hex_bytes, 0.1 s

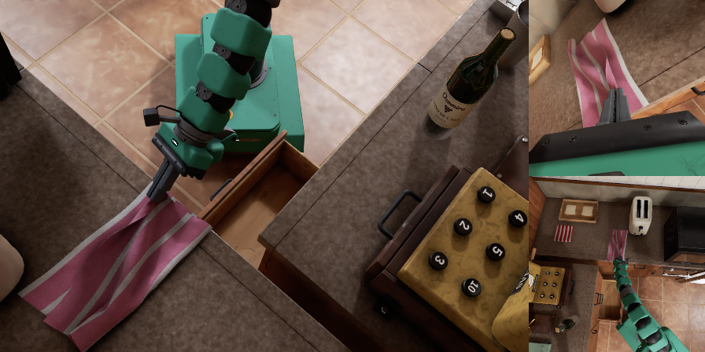R -87 937 390, -46 64 -62, -56 34 76, 2. Camera 1874, 11 90 42, 99 -12 0

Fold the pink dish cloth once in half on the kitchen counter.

7B880F80B800800800FFF
